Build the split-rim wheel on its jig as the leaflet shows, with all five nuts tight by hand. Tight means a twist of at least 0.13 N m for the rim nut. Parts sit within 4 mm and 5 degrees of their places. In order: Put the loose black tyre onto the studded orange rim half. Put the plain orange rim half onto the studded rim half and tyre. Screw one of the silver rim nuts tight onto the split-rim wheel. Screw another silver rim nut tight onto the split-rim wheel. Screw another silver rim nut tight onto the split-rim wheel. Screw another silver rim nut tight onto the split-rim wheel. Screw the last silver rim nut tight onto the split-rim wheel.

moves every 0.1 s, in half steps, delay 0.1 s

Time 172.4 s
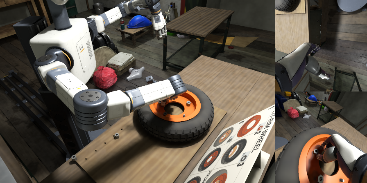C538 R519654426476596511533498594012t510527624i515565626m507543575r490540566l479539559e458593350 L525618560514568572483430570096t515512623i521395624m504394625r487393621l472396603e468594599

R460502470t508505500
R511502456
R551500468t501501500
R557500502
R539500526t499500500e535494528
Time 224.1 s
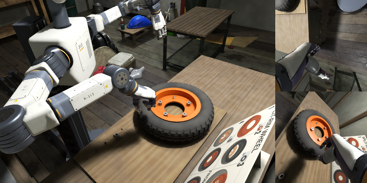C538 R493636391502600491580503559013t515527624i515567625m506544574r490540566l479539560e407592332 L525618560514568572483430570096t515512623i521395624m504394625r487393621l472396603e467593600

R386504475513456507500
R395520476513460507500
R407540480511466507500e406538521
R432562486507476505500
R457576491502486504500
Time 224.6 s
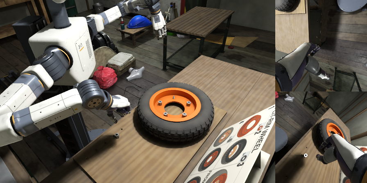C538 R469642387500600500558500581013t515527624i515567625m506544574r490540566l479539560e381601335 L525618560514568572483430570096t515512623i521395624m504394625r487393621l472396603e467593600

R475578495
R485568496
R494540497
R498516498
hold
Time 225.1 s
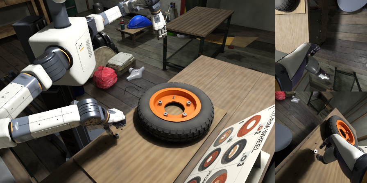C538 R465655386499600500556500583013t515527624i515567625m506544574r490540566l479539560e378601336 L525618560514568572483430570096t515512623i521395624m504394625r487393621l472396603e467593600

hold
hold
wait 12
R505524506502502500500t500497500i500503500
R507548511
R505560511500502500500
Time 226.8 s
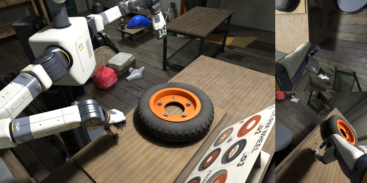C538 R466660387499600501557500582016t514525624i515569625m506544574r490540566l479539560e379600336 L525618560514568572483430570096t515512623i521395624m504394625r487393621l472396603e467593600

R503552506e516502496
R500532502
hold
hold
hold
hold
